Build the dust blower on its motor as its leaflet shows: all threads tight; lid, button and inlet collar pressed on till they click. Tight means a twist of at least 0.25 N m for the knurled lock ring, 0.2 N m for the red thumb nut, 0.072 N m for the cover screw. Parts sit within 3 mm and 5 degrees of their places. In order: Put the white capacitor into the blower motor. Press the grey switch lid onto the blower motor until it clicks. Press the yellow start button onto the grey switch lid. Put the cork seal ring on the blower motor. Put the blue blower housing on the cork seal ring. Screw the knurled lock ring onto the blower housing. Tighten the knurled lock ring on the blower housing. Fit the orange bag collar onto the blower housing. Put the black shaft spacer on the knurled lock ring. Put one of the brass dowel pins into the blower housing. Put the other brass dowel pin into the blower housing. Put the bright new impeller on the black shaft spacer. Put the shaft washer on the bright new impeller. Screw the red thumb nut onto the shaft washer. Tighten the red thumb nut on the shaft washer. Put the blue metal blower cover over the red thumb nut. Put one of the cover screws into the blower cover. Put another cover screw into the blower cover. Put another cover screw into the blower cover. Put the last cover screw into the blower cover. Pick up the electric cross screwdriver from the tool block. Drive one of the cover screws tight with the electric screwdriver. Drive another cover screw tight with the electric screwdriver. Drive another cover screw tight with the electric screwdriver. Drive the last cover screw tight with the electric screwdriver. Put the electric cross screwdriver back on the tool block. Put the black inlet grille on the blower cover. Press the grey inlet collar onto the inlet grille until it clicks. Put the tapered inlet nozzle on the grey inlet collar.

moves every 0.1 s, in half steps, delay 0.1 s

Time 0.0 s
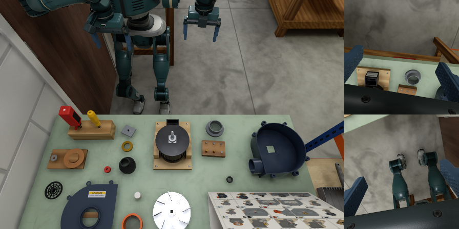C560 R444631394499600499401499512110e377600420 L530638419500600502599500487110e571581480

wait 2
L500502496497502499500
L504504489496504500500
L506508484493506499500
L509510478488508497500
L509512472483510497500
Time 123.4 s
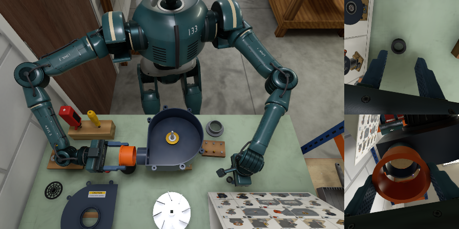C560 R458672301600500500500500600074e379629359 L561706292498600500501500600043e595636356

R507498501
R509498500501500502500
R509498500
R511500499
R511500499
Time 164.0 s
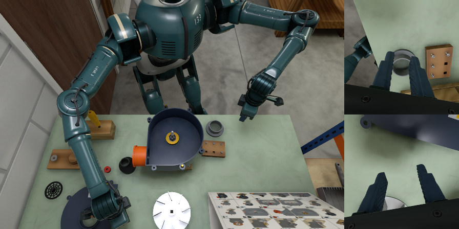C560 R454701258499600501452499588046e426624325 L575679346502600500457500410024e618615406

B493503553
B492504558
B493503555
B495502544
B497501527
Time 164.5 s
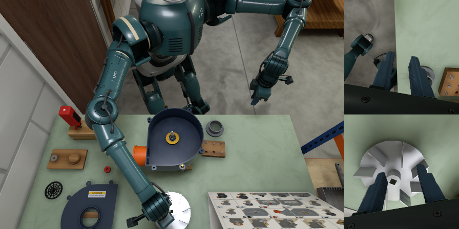C560 R490700257499600500435499576046e448624317 L591679367502600500476500403024e621615433

hold
hold
R500508500 B500500500
R504516498
R505528502
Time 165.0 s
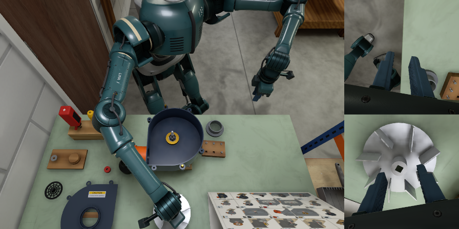C560 R496702257499600500433499574046e453624316 L593679371502600500479500402024e621615440

R505538502500498500500
R504546498
R504548498
R504538498
R502524499
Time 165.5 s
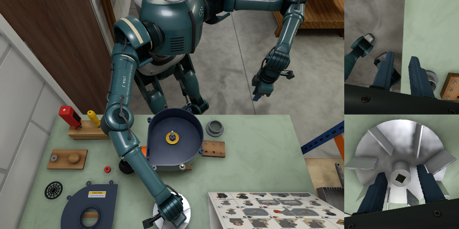C560 R497713257498600501432499573046e458630316 L593679371502600500479500402024e621615440

hold
R501502502
hold
hold
R502500499500494500500
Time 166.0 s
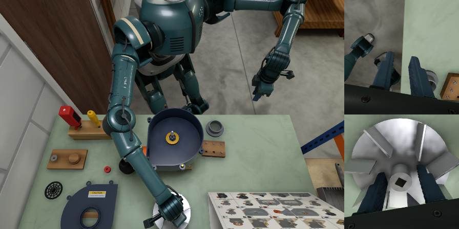C560 R497715258499600500432499573046e459632316 L593679371502600500479500402024e621615440

R503502501500490500500
R503502501
R500500500500498500500
R500500500
hold
R500500500500500500472
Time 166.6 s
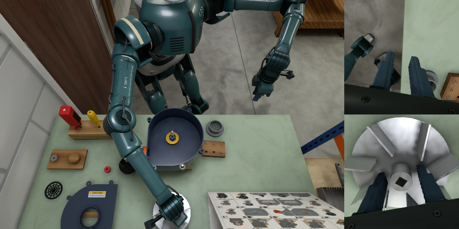C560 R498715257499600500429499570046e459632316 L593679371502600500479500402024e621615440

hold
hold
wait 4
R500498500
R500496500
R502494499
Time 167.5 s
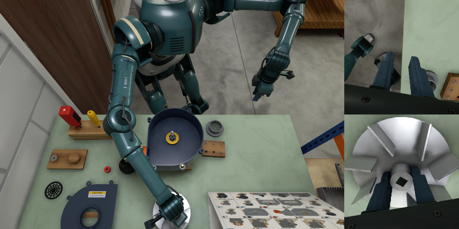C560 R498715258499600500429499570030e459632316 L593679371502600500479500402024e621615440

R503488501
R501480502
R497470504
R499452507
R500434509
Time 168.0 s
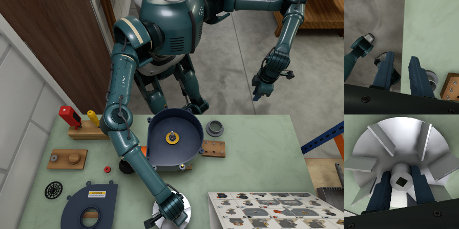C560 R498710258499600500429499570030e457630316 L593679371502600500479500402024e621615440

R501420513
R503410516
R504404518e475448507
R503400516
R500396513
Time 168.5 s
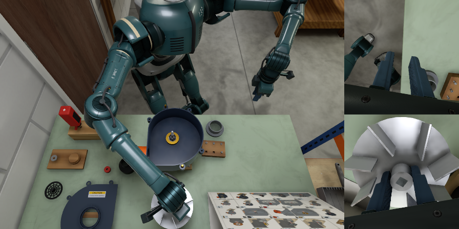C560 R499687262499600500429499570030e450618317 L593679371502600500479500402024e621615440

R497394512
R497394517
R498396523
R498410534
R500428542e479470512
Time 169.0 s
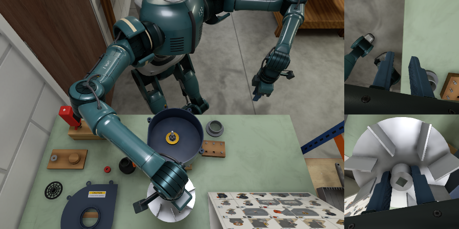C560 R498658267499600500429499570030e444607319 L593679371502600500479500402024e621615440

R500450557e469476514
R501468572e461486516
R503484587e458494515
R505494595
R502498598
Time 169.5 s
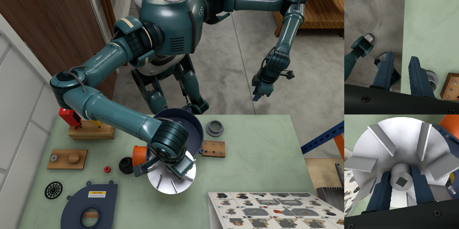C560 R498648287499600500429499570030e435601324 L593679371502600500479500402024e621615440

R500502599
R501508597502502499500
R502516590
R503524576
R502528561e493502503
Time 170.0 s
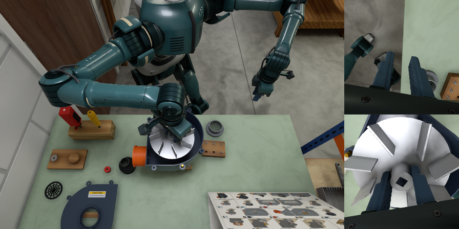C560 R499651312499600500429499571030e426603327 L593679371502600500479500402024e621615440

R502528541
R499524522
R498518510
R499506503
R501500502
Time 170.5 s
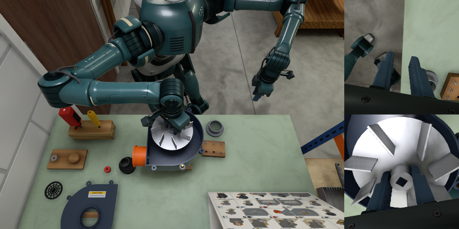C560 R499657320499600500429499571030e425605327 L593679371502600500479500402024e621615440

hold
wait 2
R500500500
hold
R500504500
R502508499
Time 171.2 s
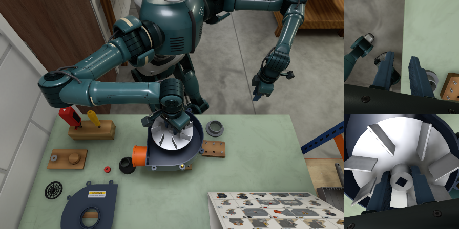C560 R499657320499600500429499571030e425605327 L593679371502600500479500402024e621615440

R502508499
R500508500
R501508502
R501510502
R500510500
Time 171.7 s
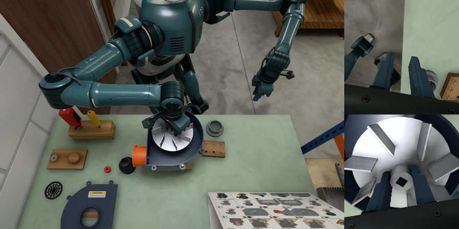C560 R499660320499600500429499571030e425606327 L593679371502600500479500402024e621615440

R500512500
R500512500
R500512500
R500510500
R500508500
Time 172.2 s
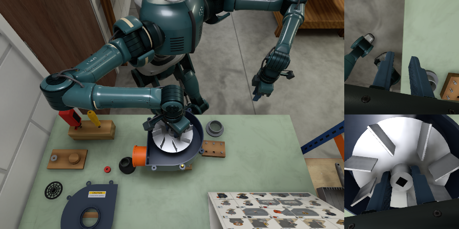C560 R499664320499600500429499571030e425607326 L593679371502600500479500402024e621615440

R501508502
R501510502
R503512501
R503496501
hold
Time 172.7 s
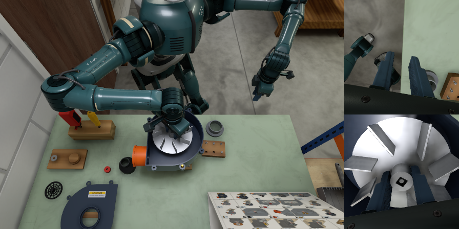C560 R499667320498600500429499571030e425608326 L593679371502600500479500402024e621615440

hold
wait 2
R503498501500500500500
R504498503
R504500503
R504502505
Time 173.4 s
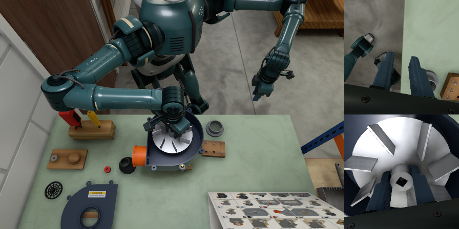C560 R499665320498600500429498571030e425607326 L593679371502600500479500402024e621615440

R504502505502498499500
R502500504
R502500504501502497500
R501500502
hold
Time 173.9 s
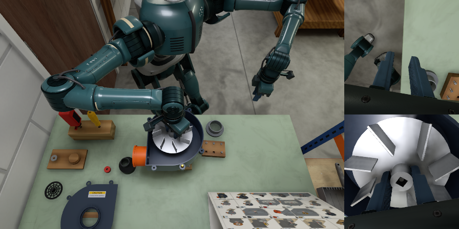C560 R499666320498600500429499571030e425608326 L593679371502600500479500402024e621615440

hold
R502500499502498499500
hold
R504500500500500500500
hold
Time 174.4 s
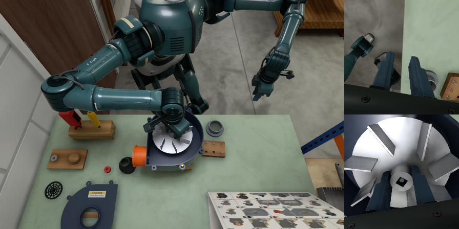C560 R499666320498600501429498570030e425608326 L593679371502600500479500402024e621615440

R505500502499502498500
hold
R505500502
R504500503502498499500
hold
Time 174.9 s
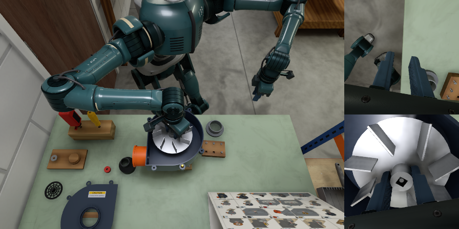C560 R499666320498600500429498571030e425608326 L593679371502600500479500402024e621615440

hold
R503500501
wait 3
R503500501499500498500
R503504501
R502508499
R502508499
